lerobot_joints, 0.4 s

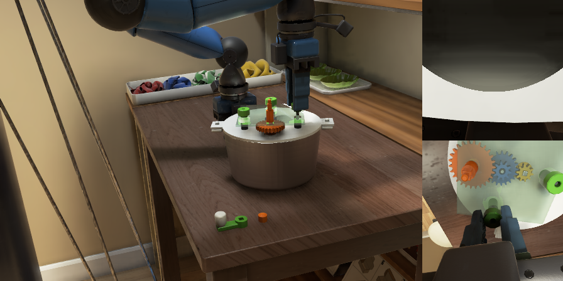R joints -10 10 86 0 -96 -167, 494 -141 173, 0 0 -100, 6 100 0, 22. L joints -22 10 56 0 -66 -68, 431 74 15, 0 -1 -100, -100 -1 0, 28. Torso joints 845. Base. Camera 129 -961 447, 21 91 -36, 96 -25 -8
{"right_j1.pos": -10.3, "right_j2.pos": 10.2, "right_j3.pos": 86.1, "right_j4.pos": -0.1, "right_j5.pos": -96.4, "right_j6.pos": -166.5, "right_grip.pos": 24, "left_j1.pos": -21.8, "left_j2.pos": 10.4, "left_j3.pos": 56.1, "left_j4.pos": 0.4, "left_j5.pos": -66.3, "left_j6.pos": -67.7, "left_grip.pos": 30, "t1.pos": 845.0, "forward.pos": 0.0, "left.pos": 0.0, "turn_left.pos": 0.0}

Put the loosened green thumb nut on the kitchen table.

{"right_j1.pos": -10.2, "right_j2.pos": 10.1, "right_j3.pos": 87.4, "right_j4.pos": -0.1, "right_j5.pos": -97.7, "right_j6.pos": -165.8, "right_grip.pos": 13, "left_j1.pos": -21.8, "left_j2.pos": 8.9, "left_j3.pos": 60.9, "left_j4.pos": 0.3, "left_j5.pos": -69.6, "left_j6.pos": -68.4, "left_grip.pos": 30, "t1.pos": 845.0, "forward.pos": 0.1, "left.pos": 0.2, "turn_left.pos": 0.0}
